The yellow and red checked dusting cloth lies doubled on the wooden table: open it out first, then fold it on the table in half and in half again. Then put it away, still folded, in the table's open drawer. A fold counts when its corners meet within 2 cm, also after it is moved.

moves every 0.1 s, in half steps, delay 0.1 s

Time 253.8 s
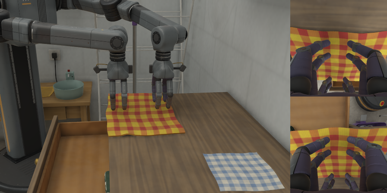C522 R474628532500600500491500600049t522466676i522534676m478534676r478466676e370549515 L518628536500600500511500401048t522534676i522466676m478466676r478534676e462544624

R501524502 L500524500
R500516500 L498516501
hold
hold
Rm500501500 Li500499500r500499500
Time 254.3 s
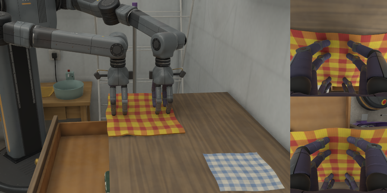C522 R475633532501600500491500600049t522466676i522534676m478534676r478466676e371551516 L518633536501600500511500401048t522534676i522467676m478466676r478535676e460548623

hold
Rt500506499i500496500m500495500r500505500 Lt500495500i500505500m500505500r500495500
Rm500496500
Rt500505500m500496500r500505500 Lr500495500
Rt500504500i500496500m500495500r500505500 Lt500495500i500505500m500505500r500495500
Rt500504500i500496500r500505500 Li500505500m500505500r500495500
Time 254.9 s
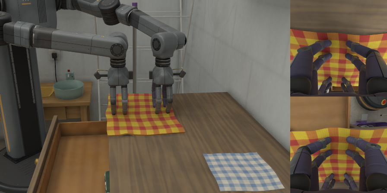C522 R474633532501600500491500600042t522471676i522531675m478531676r478470676e371551516 L518633536500600500511500401040t522529676i522470676m478470676r478531676e460548623

Rt500505500i500496500m500496500r500505500 Lt500495500i500505500r500495500
Rt500505500i500496500m500496500r500505500 Lt500495500i500505500m500505500r500495500
Rt500504500i500496500m500496500r500505500 Lt500495500i500505500m500505500r500495500
Rt500505500m500496500r500505500 Lt500495500i500505500r500495500
Rt500505500i500496501m500496500r500505500 Lt500495500i500505500m500505500r500495500
